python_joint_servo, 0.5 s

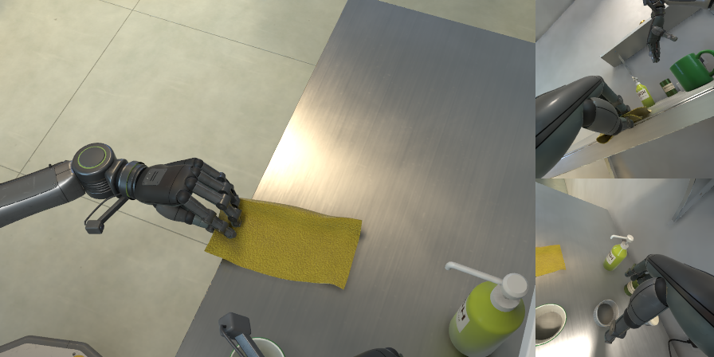R joints 35 23 119 22 -113 20, 645 -296 219, 0 0 -100, 100 0 0, 114, tips 18 -13 147, 25 124 148, 5 125 149, -15 125 145, -33 123 122. L joints 1 -3 90 97 -43 -92, 602 56 16, 60 -63 -49, -41 29 -87, 0, tips 19 -46 149, 27 -62 150, 5 -64 150, -15 -57 144, -33 -60 130. Torso joints 860. Camera 526 -393 965, 16 47 -87, 93 -38 -3
right.servo_j([0.605, 0.407, 2.069, 0.375, -1.976, 0.346])
right.gripper.move(0.114)
right.move_thumb(0.018, -0.013, 0.147)
right.move_index(0.025, 0.124, 0.148)
right.move_middle(0.005, 0.125, 0.149)
right.move_ring(-0.015, 0.125, 0.145)
right.move_little(-0.033, 0.123, 0.122)
left.servo_j([0.011, -0.059, 1.576, 1.687, -0.750, -1.606])
left.gripper.move(0.000)
left.move_thumb(0.019, -0.046, 0.149)
left.move_index(0.027, -0.062, 0.150)
left.move_middle(0.005, -0.064, 0.150)
left.move_ring(-0.015, -0.057, 0.144)
left.move_little(-0.033, -0.060, 0.130)
torso.move(0.860)

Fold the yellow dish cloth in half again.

left.servo_j([0.030, -0.061, 1.653, 1.472, -0.763, -1.368])
left.move_thumb(0.020, -0.073, 0.139)
left.move_index(0.024, -0.047, 0.144)
left.move_middle(0.005, -0.056, 0.146)
